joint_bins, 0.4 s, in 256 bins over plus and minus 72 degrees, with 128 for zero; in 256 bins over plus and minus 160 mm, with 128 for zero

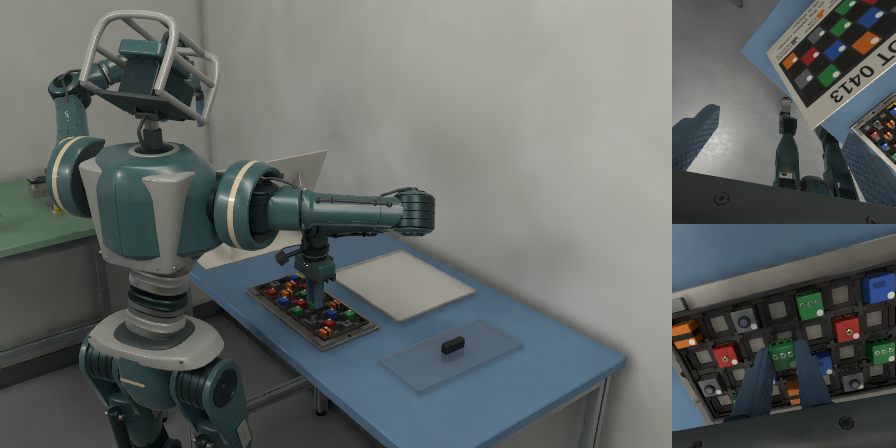R joints 87 68 -117 138 -114 71 -76, 276 -243 55, -1 1 -100, 51 86 1, 20. L joints 121 42 -94 82 -69 110 -138, 479 251 408, 0 0 -100, 0 -100 0, 110. Torso joints 489. Base. Camera -1090 -883 910, 84 36 -40, 39 -92 0

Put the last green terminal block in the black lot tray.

127 126 125 126 125 125 129 37 128 128 128 128 128 128 128 255 128 128 128 128
